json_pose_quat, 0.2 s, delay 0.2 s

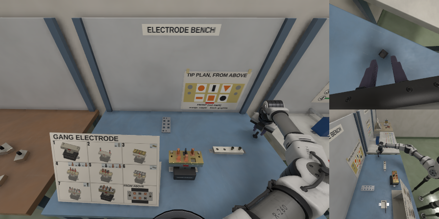R 877 -381 68, 24 -21 -95, -62 -78 1, 30. Base. Camera 253 23 630, 75 21 -63, 27 -96 0
{"arm": {"position": [0.877, -0.381, 0.068], "rotation": [0.058, 0.931, -0.326, 0.151], "gripper": 0.030}, "base": [0.000, 0.000, 0.000]}

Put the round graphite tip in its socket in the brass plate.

{"arm": {"position": [0.888, -0.385, 0.056], "rotation": [0.066, 0.909, -0.383, 0.150]}}
